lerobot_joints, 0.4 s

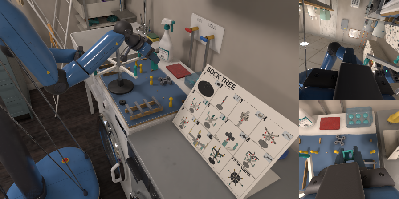R joints -8 10 111 -2 -79 -1, 613 -146 1068, 66 7 -75, 14 -99 4, 25. L joints -1 -14 89 88 -99 75, 291 -7 980, -18 -98 0, 98 -18 0, 0. Torso joints 793. Base. Camera 174 -983 1570, 35 71 -62, 90 -44 0
{"right_j1.pos": -8.1, "right_j2.pos": 9.6, "right_j3.pos": 111.0, "right_j4.pos": -1.6, "right_j5.pos": -79.0, "right_j6.pos": -1.1, "right_grip.pos": 27, "left_j1.pos": -0.6, "left_j2.pos": -13.5, "left_j3.pos": 89.1, "left_j4.pos": 87.6, "left_j5.pos": -99.2, "left_j6.pos": 75.3, "left_grip.pos": 0, "t1.pos": 792.7, "forward.pos": 0.0, "left.pos": 0.0, "turn_left.pos": 0.0}

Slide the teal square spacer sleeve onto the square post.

{"right_j1.pos": -20.1, "right_j2.pos": 9.3, "right_j3.pos": 125.2, "right_j4.pos": -6.5, "right_j5.pos": -94.2, "right_j6.pos": 4.4, "right_grip.pos": 0, "left_j1.pos": -0.6, "left_j2.pos": -13.5, "left_j3.pos": 89.1, "left_j4.pos": 87.6, "left_j5.pos": -99.2, "left_j6.pos": 75.3, "left_grip.pos": 0, "t1.pos": 792.7, "forward.pos": 0.1, "left.pos": 0.0, "turn_left.pos": 0.0}
